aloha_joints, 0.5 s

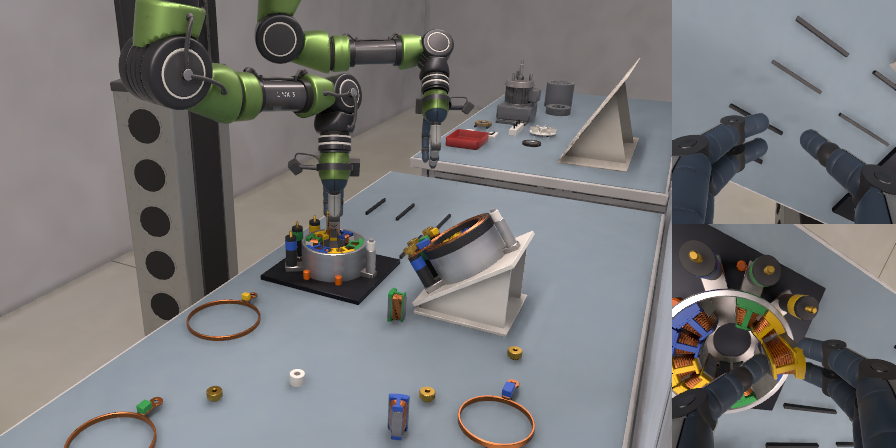R joints -58 -20 103 -16 -98 -47, 204 -16 901, -9 30 -95, -24 92 31, 22, tips 0 -20 145, 12 19 146, -12 19 146. L joints 22 -14 105 40 -96 83, 362 259 951, 0 0 -100, 22 -98 0, 26, tips 0 22 146, 12 -21 147, -12 -21 147. Torso joints 841. Base. Camera 488 -1136 1365, -22 90 -38, 97 24 0
[0.383, -0.249, 1.825, 0.695, -1.681, 1.448, 0.20, 0.000, 0.022, 0.146, 0.012, -0.021, 0.147, -0.012, -0.021, 0.147, -1.017, -0.353, 1.791, -0.272, -1.710, -0.820, 0.17, 0.000, -0.020, 0.145, 0.012, 0.019, 0.146, -0.012, 0.019, 0.146, 0.841, 0.000, 0.000, 0.000]

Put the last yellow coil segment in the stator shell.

[0.384, -0.249, 1.825, 0.695, -1.681, 1.448, 0.20, 0.000, 0.022, 0.146, 0.012, -0.021, 0.147, -0.012, -0.021, 0.147, -1.019, -0.344, 1.742, -0.270, -1.673, -0.807, 0.06, 0.000, 0.000, 0.137, 0.012, 0.004, 0.140, -0.012, 0.004, 0.140, 0.841, 0.000, 0.000, 0.000]
